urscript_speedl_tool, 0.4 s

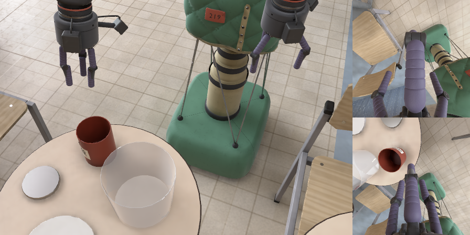R -207 519 531, -11 98 -18, -88 -1 47, 40. L 218 499 568, 0 100 0, -93 0 37, 102. Camera 1436, 1 78 63, 100 -1 0

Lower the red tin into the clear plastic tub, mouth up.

speedl(in_tool([0.042, -0.032, 0.091, -0.02, 0.18, 0.11]), a=5) # right
rq_move(154) # right
speedl(in_tool([0.001, 0.000, -0.001, 0.00, 0.00, 0.00]), a=5) # left
rq_move(0) # left
